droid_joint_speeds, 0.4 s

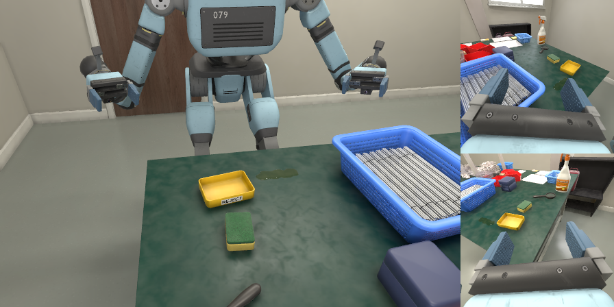R joints 3 25 19 121 -115 60 -34, 558 -415 234, 86 46 -24, 49 -86 12, 94. L joints 7 33 -2 119 71 -38 144, 583 295 234, 77 -63 -7, -64 -76 -13, 94. Torso joints 255. Camera 1394 -244 604, -81 14 -57, 16 99 1

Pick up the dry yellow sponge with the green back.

[0.42, -0.23, -0.55, -0.19, -1.01, 0.30, 0.73, 0.00, 0.00, 0.00, 0.00, 0.00, 0.00, 0.00, 0.00, 0.00, 0.001]
